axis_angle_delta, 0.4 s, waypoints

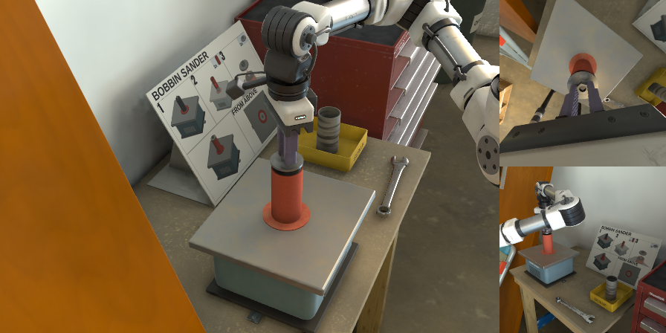R 590 103 292, 0 0 -100, 71 -70 0, 18. Base. Camera 250 823 877, 40 -69 -61, -88 -48 -3

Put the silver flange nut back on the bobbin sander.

position: 0.0 0.0 -0.4; gripper: 0.0
base: 0.0 0.0 0.0
